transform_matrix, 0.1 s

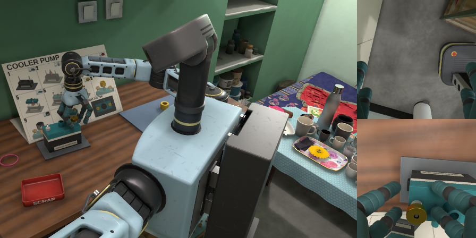R 548 -190 113, 0 -1 -100, 38 93 -1, 36, tips 18 -26 131, 19 26 131, -19 26 131, -19 -26 131. L 337 472 221, 0 0 -100, 0 -100 0, 112, tips 19 66 131, 19 -66 131, -19 -66 131, -19 66 131. Base. Camera -160 576 811, 32 -78 -55, -89 -44 11
right matrix: -0.925 0.379 0.002 0.548 0.379 0.925 -0.007 -0.190 -0.005 -0.005 -1.000 0.113; gripper: 0.036; thumb: 0.018 -0.026 0.131; index: 0.019 0.026 0.131; middle: -0.019 0.026 0.131; ring: -0.019 -0.026 0.131
left matrix: 1.000 -0.001 -0.002 0.337 -0.001 -1.000 -0.002 0.472 -0.002 0.002 -1.000 0.221; gripper: 0.112; thumb: 0.019 0.066 0.131; index: 0.019 -0.066 0.131; middle: -0.019 -0.066 0.131; ring: -0.019 0.066 0.131
base: 0.000 0.000 0.000

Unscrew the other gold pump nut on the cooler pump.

right matrix: -0.854 0.520 0.003 0.549 0.520 0.854 -0.006 -0.188 -0.006 -0.003 -1.000 0.113; ring: -0.019 -0.027 0.131
left matrix: 1.000 -0.001 -0.002 0.338 -0.001 -1.000 -0.003 0.472 -0.002 0.003 -1.000 0.221
